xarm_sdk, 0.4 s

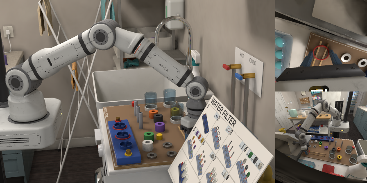R 702 -235 31, 0 0 -100, -87 -49 0, 57. Base. Camera 450 -1549 708, 3 94 -33, 100 -5 -3
arm.set_servo_cartesian([702.4, -235.0, 31.1, 180.0, -0.3, -60.4])
arm.set_gripper_position(441)
base.move(0.0, 0.0, 0.0)

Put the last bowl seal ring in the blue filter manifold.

arm.set_servo_cartesian([701.0, -234.9, 45.1, 180.0, -0.3, -60.4])
arm.set_gripper_position(366)
base.move(0.1, 0.0, 0.0)
